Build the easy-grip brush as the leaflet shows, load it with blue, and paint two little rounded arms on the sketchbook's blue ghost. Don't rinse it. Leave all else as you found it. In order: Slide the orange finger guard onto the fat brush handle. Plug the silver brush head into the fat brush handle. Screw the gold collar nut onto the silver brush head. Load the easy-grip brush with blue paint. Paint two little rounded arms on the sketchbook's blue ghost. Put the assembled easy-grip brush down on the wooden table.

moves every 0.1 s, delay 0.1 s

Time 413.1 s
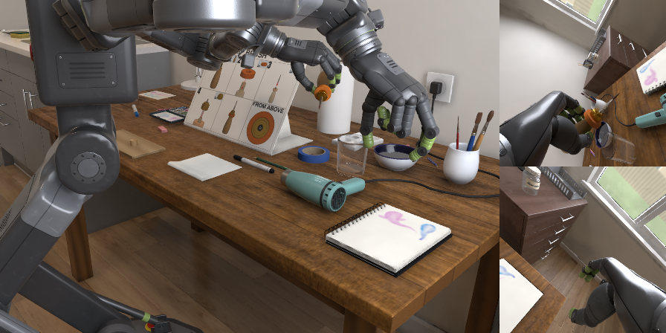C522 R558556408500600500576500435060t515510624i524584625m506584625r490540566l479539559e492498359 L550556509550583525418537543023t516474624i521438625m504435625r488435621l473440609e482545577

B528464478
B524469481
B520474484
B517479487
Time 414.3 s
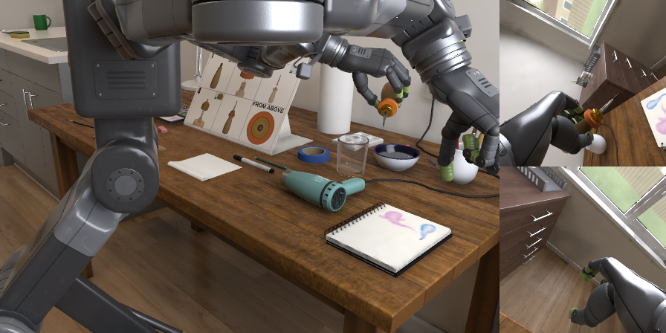C522 R571556381500600500570500429060t515510624i524584625m506584625r490540566l479539559e501498340 L572556482552583520422537550023t516474625i521438625m504435625r487435621l473440609e508545558

hold
hold
hold
L508505519505495503500
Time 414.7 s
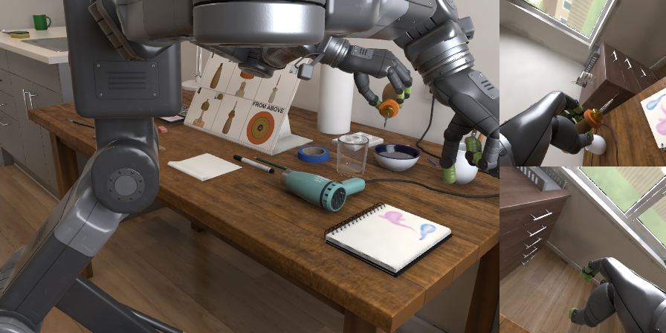C522 R572556380500600500570500429060t515510624i524584625m506584625r490540566l479539559e501498340 L573556481552583520422537550023t516474625i521438625m504435625r487435621l473440609e509545558

L517512537510489506500t498487497
L522514546513487507500
L523513546513487507500
L522512546513487508500t499488497i499506498m500503499
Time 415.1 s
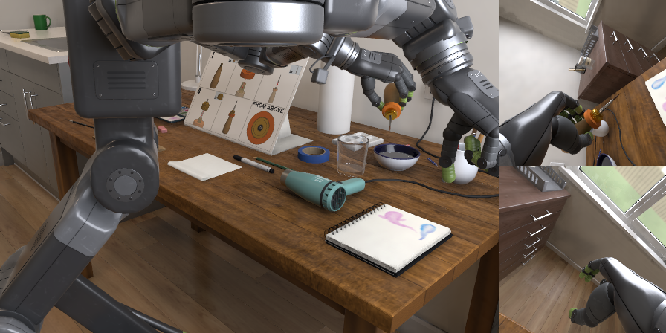C522 R572556381500600500570500429060t515510624i524584625m506584625r490540566l479539559e501498340 L578560494543583536414526544023t515474625i521438625m504435625r487435621l473440609e509543559

R499499500 L520513546513487508500e506489499
L519513546513487508500r501502499e506489498
L518514546513486508500t499489497e506491496
L518514546513487507500e507493494
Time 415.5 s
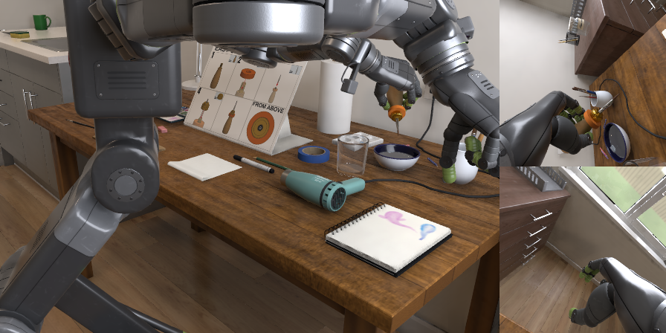C522 R572556380500600500570500429060t515510624i524584625m506584625r490540566l479539559e501498340 L587566514524578558405508529023t515474625i520438625m504435625r488435621l473440609e511539560

L518515547513488507500r500501500e507494492
L518515548514488508500e507495490
L518514547513489508500e509495486
L519514547512490507500e509496485
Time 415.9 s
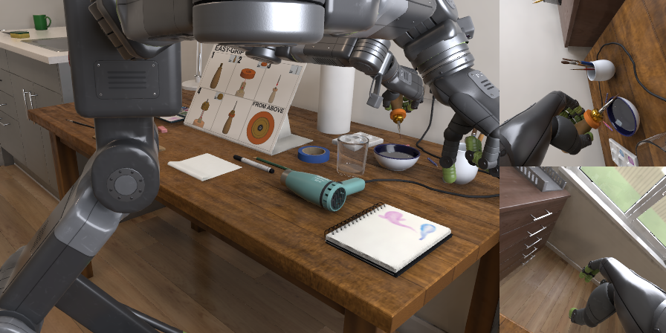C522 R572556380500600500570500429060t515510624i524584625m506584625r490540566l479539559e501498340 L595572534503567575401492511023t515474624i520438625m504435625r488435621l473440609e513536556

L519512546512491505500
L515509540509494504500
L509506529506496503500
L504502515
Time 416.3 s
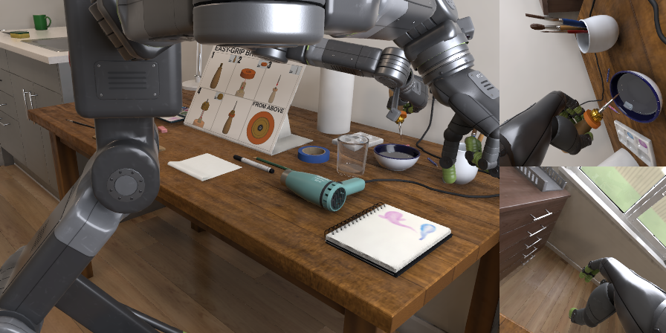C522 R572556380500600500570500429060t515510624i524584625m506584625r490540566l479539559e501498340 L602578553487553584402482496023t515474624i520438625m504435625r488434621l473440609e517535550

L500500505
hold
hold
L497516500
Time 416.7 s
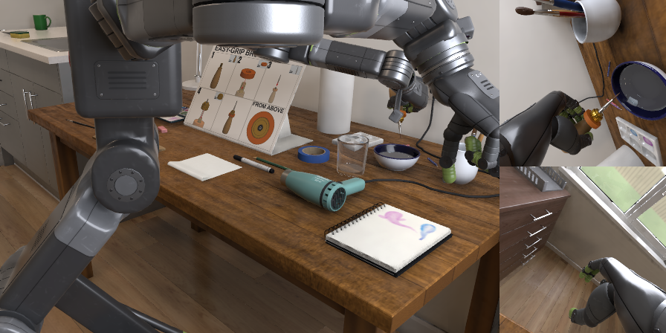C522 R572556380500600500570500429060t515510624i524584625m506584625r490540566l479539559e501498339 L603578557485551585402481494023t515474624i520438625m504435625r488434621l473440609e517535549

L496532501
L496536500
L498528500
L499519500
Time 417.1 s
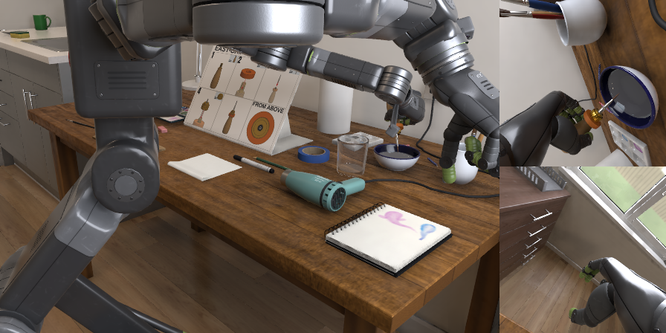C522 R572556380500600500570500429060t515510624i524584625m506584625r490540566l479539559e501498340 L602590556485551585402481494023t515474624i520438625m504435625r488434621l473440609e516541545

L499511501
L499504504
L498500506
L498490504
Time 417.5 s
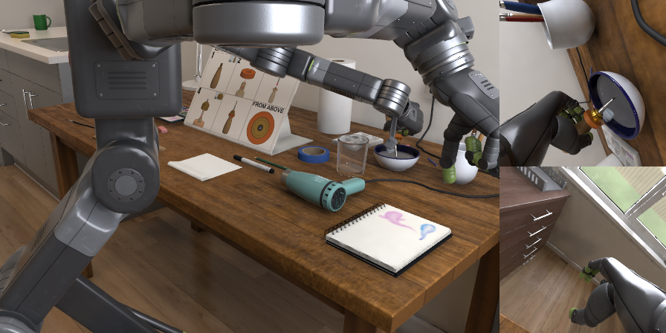C522 R572556380500600500570500429060t515510624i524584625m506584625r490540566l479539559e501498340 L602595557485551585402482494023t515474624i520438625m504435625r488434621l473440609e516542544

L498479500
L499469498e502485511
L499465498
L499475499
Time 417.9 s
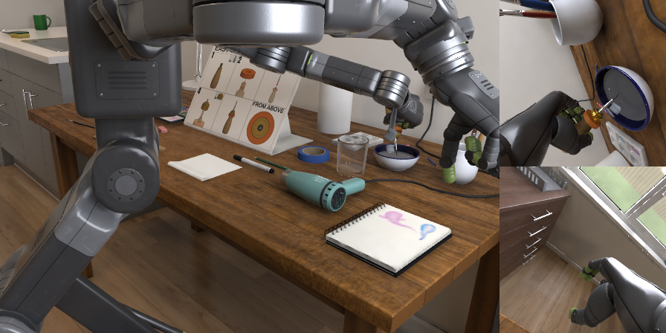C522 R572556381500600500570500429060t515510624i524584625m506584625r490540566l479539559e501498340 L602586557485551585402482494023t515474624i520438625m504435625r488434621l473440609e516537549

L499490500
hold
hold
L495481516497497496500
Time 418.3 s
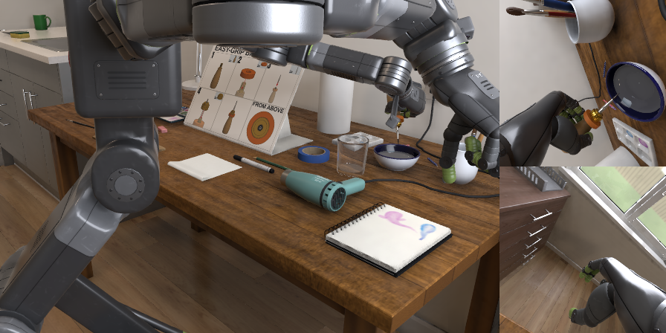C522 R572556380500600500570500429060t515510624i524584625m506584625r490540566l479539559e501498340 L602582557485551585402482494023t515474624i520438625m504435625r488434621l473440609e517536549

L490463532494494491500
L485455542493493488500
L482458540494493488500
L481459541495493488500t501489498i501505499e477485539
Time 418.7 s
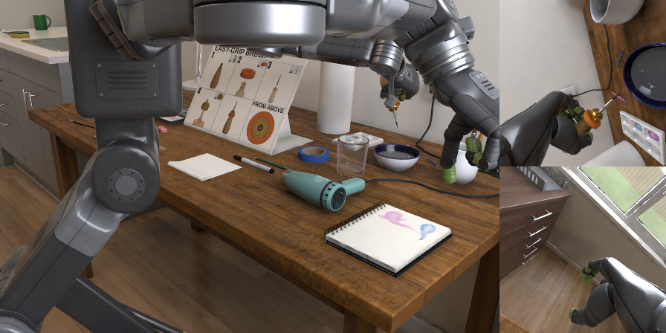C522 R572556381500600500570500429060t515510624i524584625m506584625r490540566l479539559e501498339 L599571567486558580401491489023t515474624i520438625m504435625r488434621l473440609e512533561

L480462540495494488500
L477465541496495487500
L475468542497495487500
L473469544498495487500
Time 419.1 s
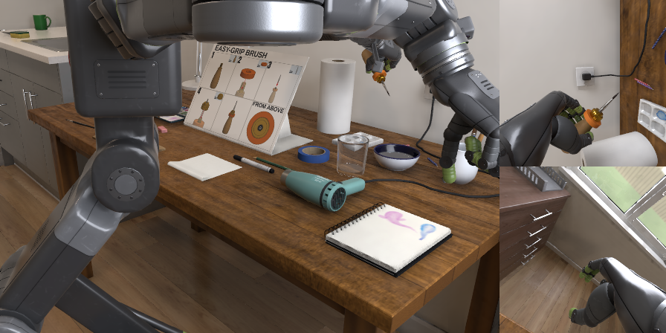C522 R572556380500600500570500429060t515510624i524584625m506584625r490540566l479539559e501498339 L591555584490566575402508480023t516474625i522437626m504435625r488435621l473440609e501528578

L472469544498495486500
L471471543498495486500e462490528
L470473543499495486500e462489525
L469475542500495487500e460490522
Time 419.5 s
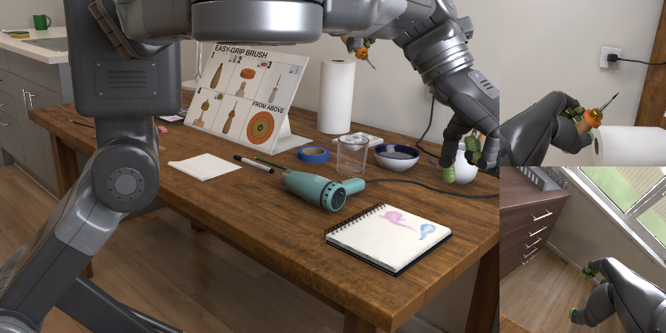C522 R572556381500600500570500429060t515510624i524584625m506584625r490540566l479539559e501498339 L580543602499569572407526473023t516474625i522437626m504435625r488435621l473440609e486525591

L467475543500495486500
L465477542501496487500
L462479542501496488500t499489497i499506498
L461481540502496489500
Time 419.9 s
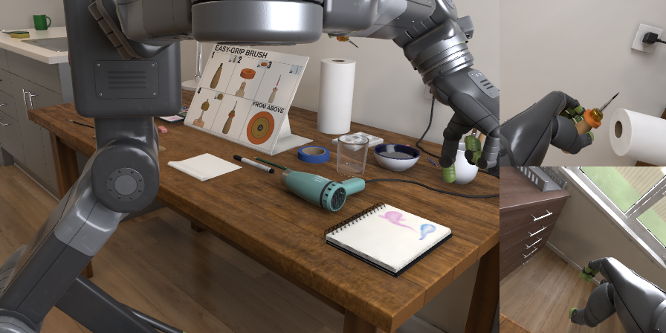C522 R572556381500600500570500429060t515510624i524584625m506584625r490540566l479539559e501498340 L566533622509568573417546467023t516474625i522437626m504435625r488435621l473440609e463520601

L459482539503496489500
L459485538503496490500
L459486539503497491500
L459489538504497493500
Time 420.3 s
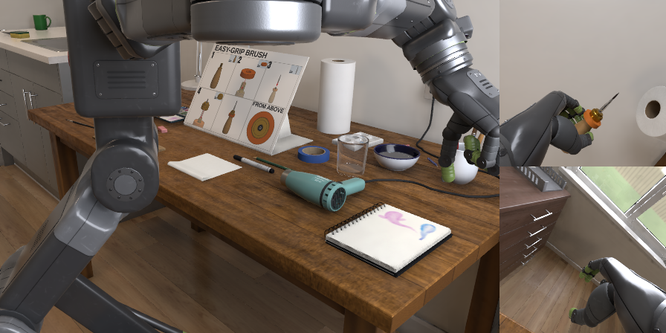C522 R572556381500600500570500429060t515510624i524584625m506584625r490540566l479539559e501498340 L551527636514565575426557465023t516474624i521437625m504435625r488435621l473440609e448515603

L458491536504497494500
L456493534504497495500
L455493533505498496500
L454495533505498498500e464481490
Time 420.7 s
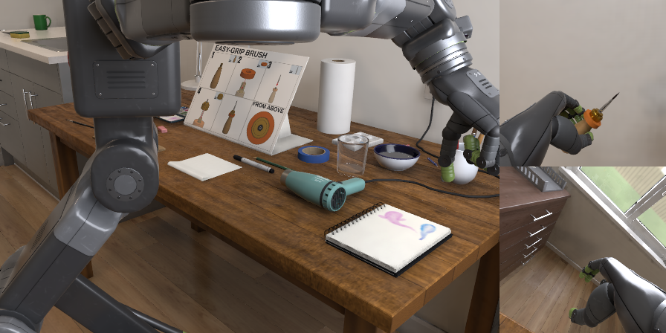C522 R572556381500600500570500429060t515510624i524584625m506584625r490540566l479539559e501498340 L534523653517559579433566465023t516474624i521437625m504435625r488435621l473440609e430506602

L453497533505498500500
L453499531504498501500
L453501529503498503500
L453504529503498505500
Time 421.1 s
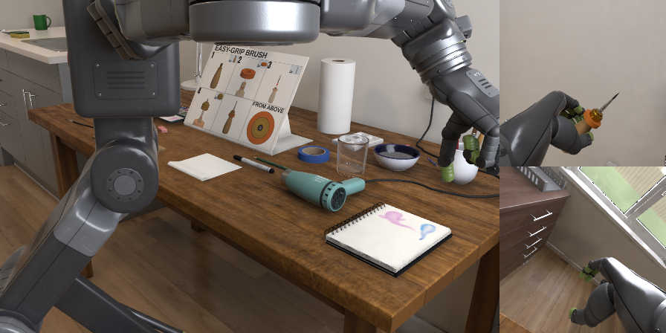C522 R571556381500600500570500429060t515510624i524584625m506584625r490540566l479539559e501498340 L512522668515553584435569468023t515474624i521438625m504435625r488435621l473440609e413497597

L454507528503498506500
L453510527502498508500
L453512525501498510500
L454514523500497511500
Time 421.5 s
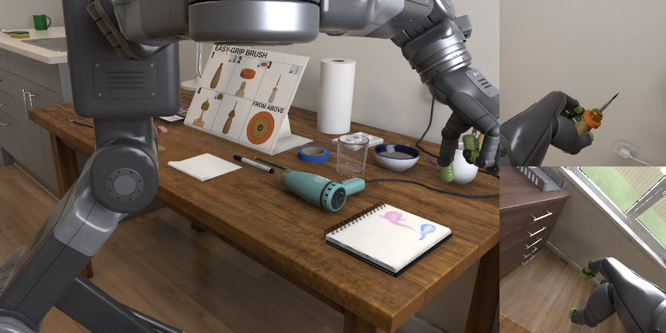C522 R571556381500600500570500429060t515510624i524584625m506584625r490540566l479539559e501498340 L494525679509551586430565469023t515474624i521438625m504435625r488435621l473440609e407494593

L453517522499497512500
L454521520498497513500
L455524519498497514500
L458528518497497515500
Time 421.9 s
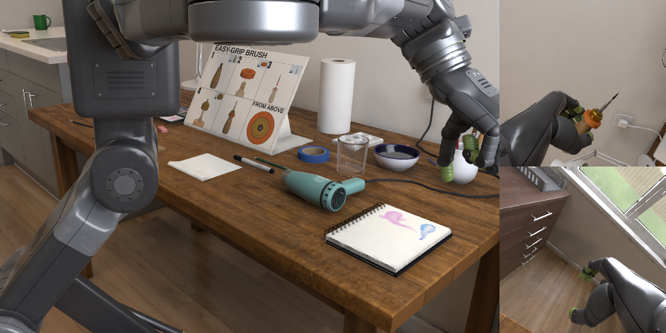C522 R571556381500600500570500429060t515510624i524584625m506584625r490540566l479539559e501498340 L471534690496552585420550465023t515474624i521437625m504435625r488435621l473440609e402492590

L459532517497497516500
L462534515497498517500
L464536513497498517500
L468540510496499518500
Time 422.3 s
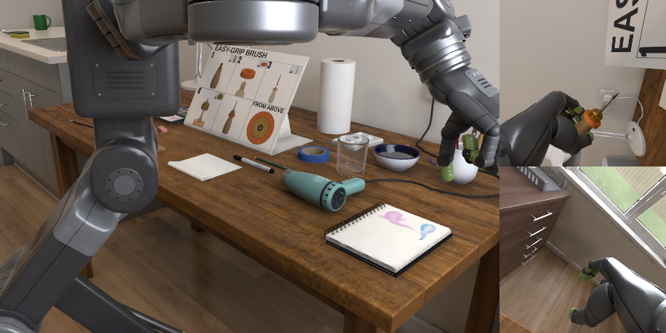C522 R571556381500600500570500429060t515510624i524584625m506584625r490540566l479539559e501498340 L455546696482553583413531461023t516474624i521437625m504435625r488435621l473440609e403493590

L471545508496500519500
L475547506497501520500
L480549504497503521500
L488553501498505521500
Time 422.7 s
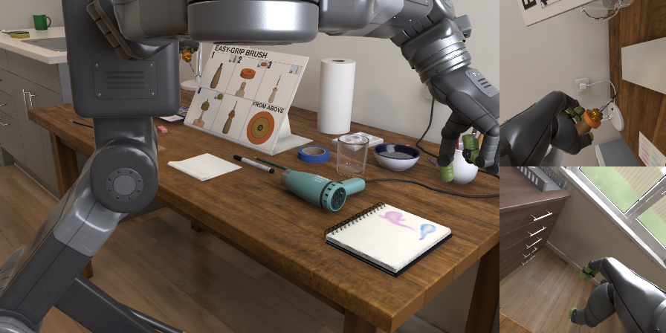C522 R571556381500600500570500429060t515510624i524584625m506584625r490540566l479539559e501498340 L442565700468550580408505460023t516474624i521437625m504435625r488435621l473440609e408498594

L496554499498507521500
L502544498498507516500
L503531497499506512500e525513509
L502516497
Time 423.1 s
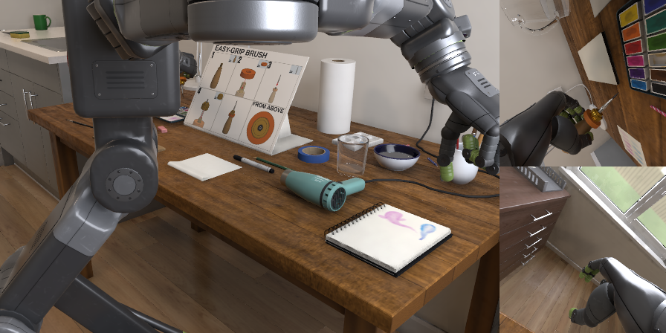C522 R571556381500600500570500429060t515510624i524584625m506584625r490540566l479539559e501498340 L439586701462542582407478469023t516474624i521437625m504435625r488435621l473440609e418507599

L501505497
L501498498500500500500
hold
hold
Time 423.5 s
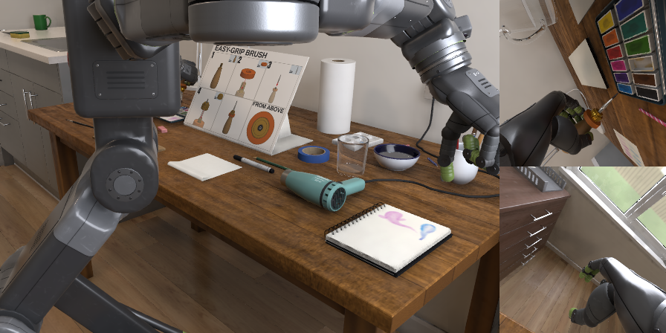C522 R571556381500600500570500429060t515510624i524584625m506584625r490540566l479539559e501498339 L439590700463540584408473472023t516474624i521437625m504435625r488435621l473440609e422509600

hold
hold
L502498499
hold
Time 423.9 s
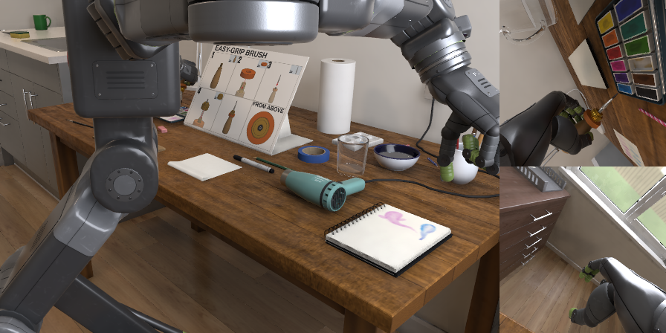C522 R571556381500600500570500429060t515510624i524584625m506584625r490540566l479539559e501498339 L439590700463541584408473472023t516474624i521437625m504435625r488435621l473440609e422508600

L502498498
hold
hold
hold
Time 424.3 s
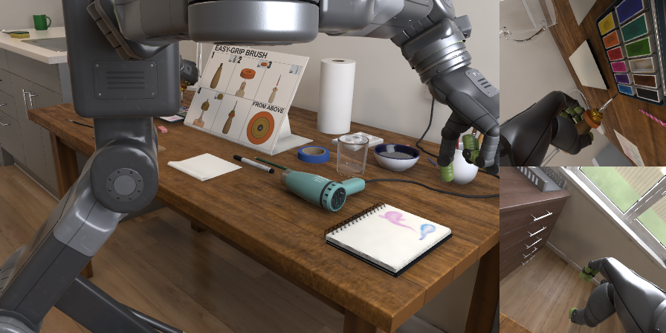C522 R571556381500600500570500429060t515510624i524584625m506584625r490540566l479539559e501498339 L439590700463541584408473472023t516474624i521437625m504435625r488435621l473440609e421508600

L500503500
L500508501
L501509500
L501506499
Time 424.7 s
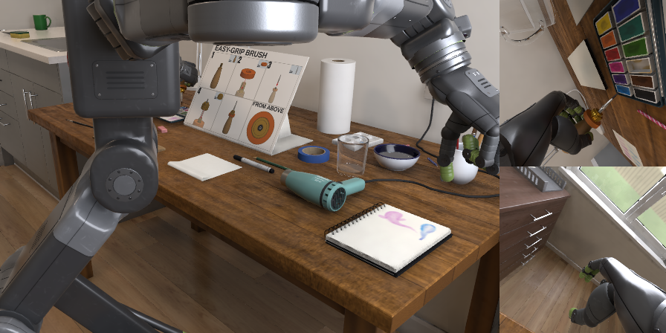C522 R571556381500600500570500429060t515510624i524584625m506584625r490540566l479539559e501498340 L439593700463541583408473472023t516474624i521437625m504435625r488435621l473440609e424510601

L500502499
L501500499
hold
hold
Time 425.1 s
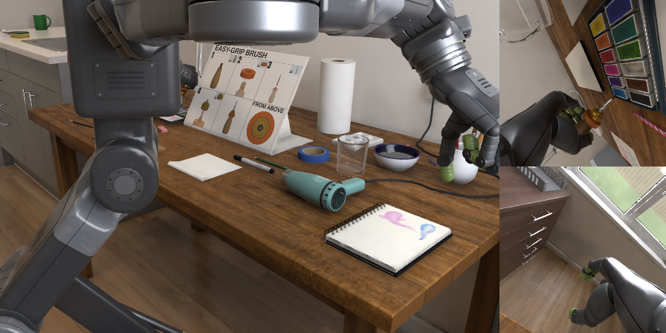C522 R571556381500600500570500429060t515510624i524584625m506584625r490540566l479539559e501498339 L439594700463540584408473472023t516474624i521437625m504435625r488435621l473440609e425511601

hold
L498500499
L496501499
L500500503
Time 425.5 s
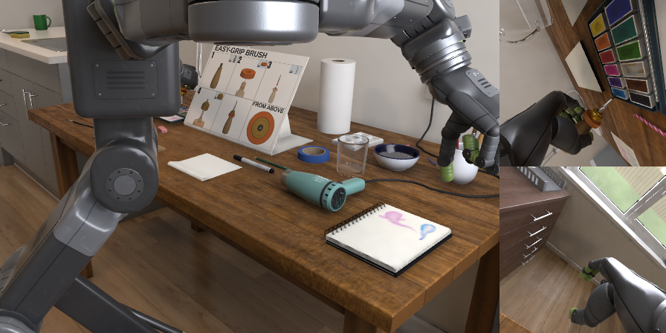C522 R571556381500600500570500429060t515510624i524584625m506584625r490540566l479539559e501498340 L439595700463541583408473472023t516474624i521437625m504435625r488435621l473440609e426511601

L506499506
L503499501
L497499495e500497501
L498498498
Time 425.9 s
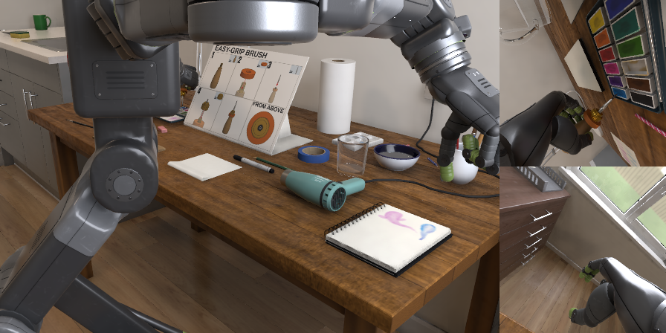C522 R571556381500600500570500429060t515510624i524584625m506584625r490540566l479539559e501498339 L439595702463541584408473472023t516474624i521437625m504435625r488435621l473440609e428512602

L504498503
L503499500
L498498496
L499498498
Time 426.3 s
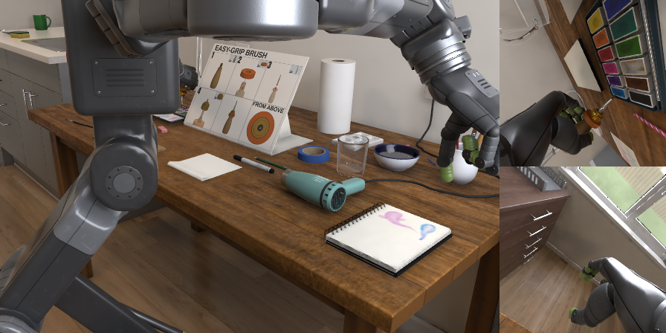C522 R571556381500600500570500429060t515510624i524584625m506584625r490540566l479539559e501497340 L439595702463541584408473472023t516474624i521437625m504435625r488435621l473440609e429512602

L504498502
L502498500
L497498496
L499498499m500504498r499501500
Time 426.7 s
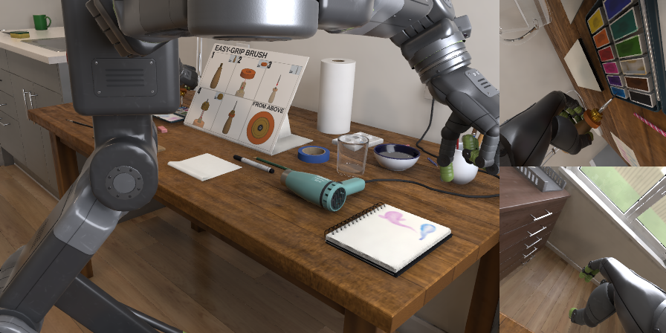C522 R571556381500600500570500429060t515510624i524584625m506584625r490540566l479539559e501497340 L438595701463541583408473472023t516474624i521437625m504435625r488435621l473440609e428511602

L504499503
L502499500
L498499495
L499498498
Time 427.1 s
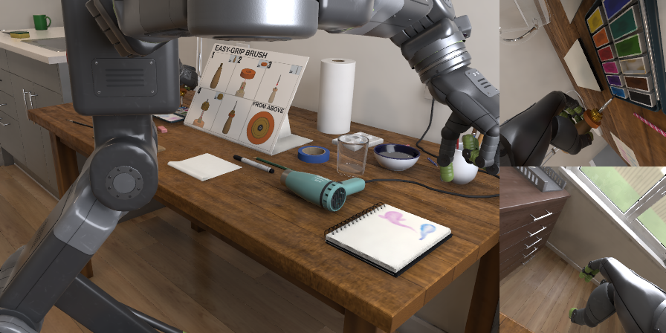C522 R571556381500600500570500429060t515510624i524584625m506584625r490540566l479539559e501497340 L439596702463541584408473472023t516474624i521437625m504435625r487435621l473440609e429512602

L505498502
L504498501
L501497498
L499491497
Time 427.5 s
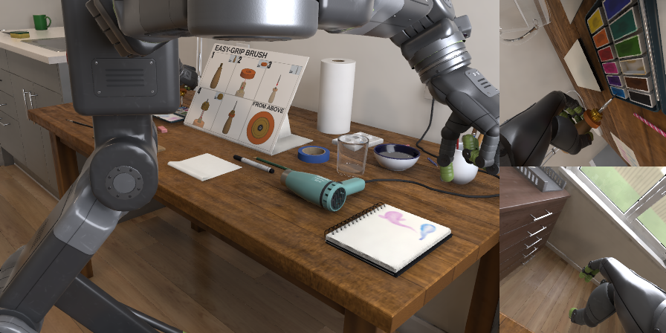C522 R571556381500600500570500429060t515510624i524584625m506584625r490540566l479539559e501497340 L439595702463541584408473472023t516474624i521437625m504435625r487435621l473440609e429512602

L499484498
L500478499
Re500500501 L500478499e491485497
L501484500
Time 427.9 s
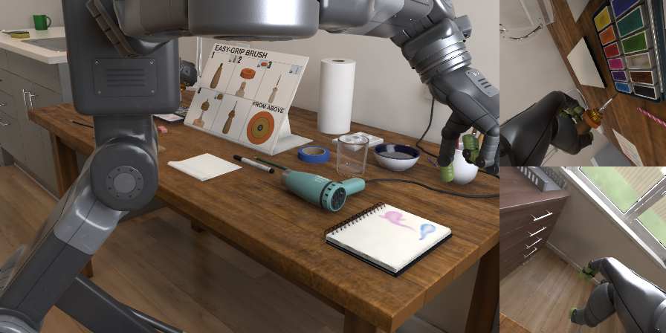C522 R571556381500600500570500429060t515510624i524584625m506584625r490540566l479539559e501497340 L438590701463540583408473472023t516474624i521437625m504435625r487435621l473440609e423508601

hold
hold
hold
hold
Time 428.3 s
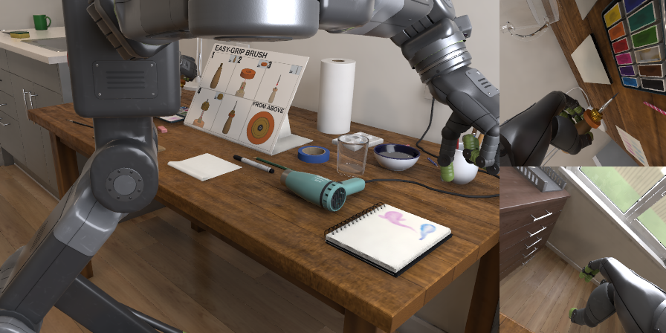C522 R571556381500600500570500429060t515510624i524584625m506584625r490540566l479539559e501497340 L438587702463541583408473472023t516474624i521437625m504435625r487435621l473440609e423505601

hold
L500498498
L500499498
hold
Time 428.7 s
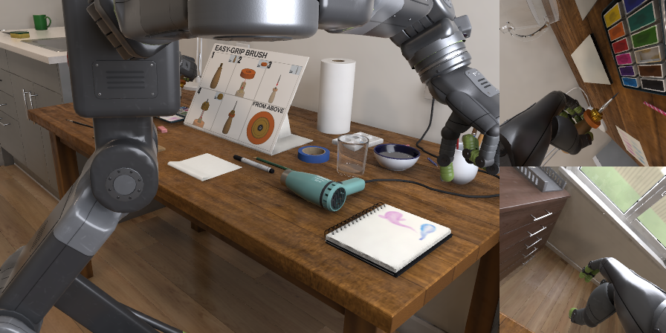C522 R571556381500600500570500429060t515510624i524584625m506584625r490540566l479539559e501497340 L438587701463541584408473472023t516474624i521437625m504435625r487435621l473440609e422505601

hold
hold
L502508499t498490498m500504499r501502499
L502518498
